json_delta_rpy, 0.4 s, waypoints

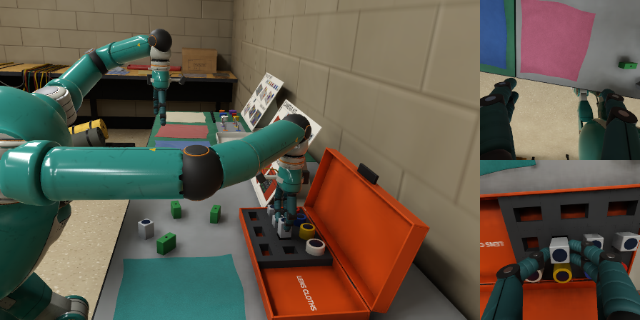R 663 -144 72, 0 0 -100, 14 99 0, 25, tips 0 -21 145, 12 20 147, -12 21 146. L 401 328 231, -1 0 -100, 0 -100 0, 126, tips 0 75 145, 12 -74 147, -12 -74 147. Base. Camera 314 -893 518, 27 90 -34, 96 -27 5

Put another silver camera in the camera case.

{"right": {"position": {"x": 0.2, "y": 0.1, "z": -5.8}, "grip": 0.08, "thumb": {"thumb_x": 0.0, "thumb_y": 7.2, "thumb_z": -2.6}, "index": {"index_x": 0.0, "index_y": -5.9, "index_z": -1.8}, "middle": {"middle_x": 0.0, "middle_y": -5.8, "middle_z": -1.7}}, "left": {"position": {"x": 0.2, "y": -0.1, "z": 0.0}}}
